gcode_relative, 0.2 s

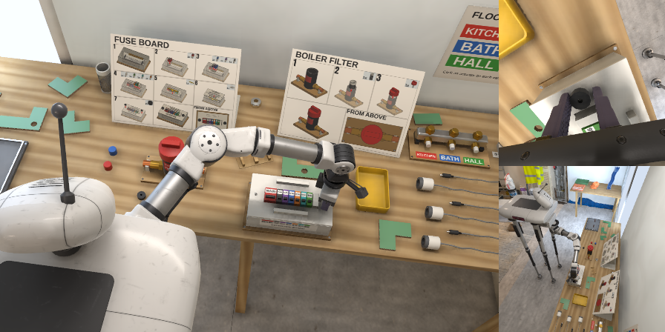R 632 -502 940, 1 0 -100, -97 25 -1, 31. Base. Camera -155 -299 2237, 56 3 -83, 12 -99 5

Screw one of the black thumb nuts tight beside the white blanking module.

G91 G1 X0.0 Y0.0 Z0.0 A-0.1 B-0.1 C1.2 S0.4
